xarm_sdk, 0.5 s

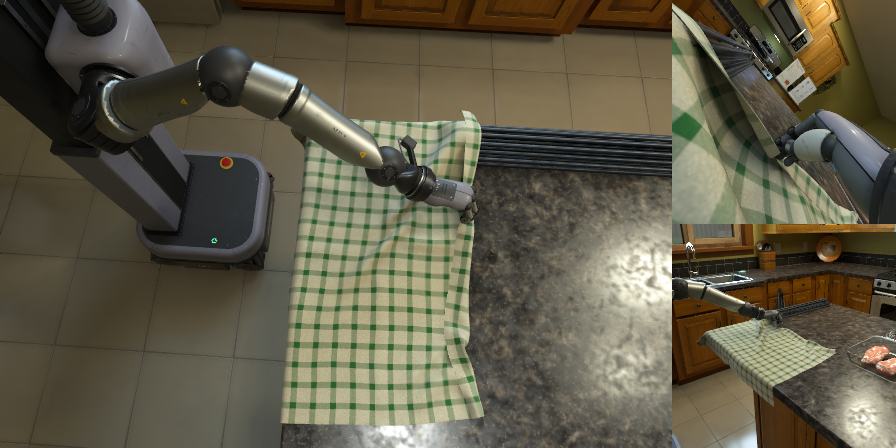R 745 -249 934, 46 -11 -88, 86 -20 47, 0, tips 11 53 99, 17 35 102, 3 39 105, -11 38 102. Camera 519 -581 1767, -2 32 -95, 100 7 0
arm.set_servo_cartesian([744.7, -248.6, 933.7, 151.7, 0.1, 76.9])
arm.set_gripper_position(0)
arm.move_thumb(10.6, 52.5, 98.7)
arm.move_index(17.3, 34.9, 102.4)
arm.move_middle(2.6, 39.0, 105.4)
arm.move_ring(-10.8, 38.3, 102.4)

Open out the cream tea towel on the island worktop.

arm.set_servo_cartesian([751.2, -249.3, 940.9, 151.7, 0.1, 76.9])
arm.move_thumb(18.3, 77.1, 80.2)
arm.move_index(14.5, 16.6, 90.0)
arm.move_middle(5.4, 25.4, 96.5)
arm.move_ring(-10.8, 38.9, 102.1)
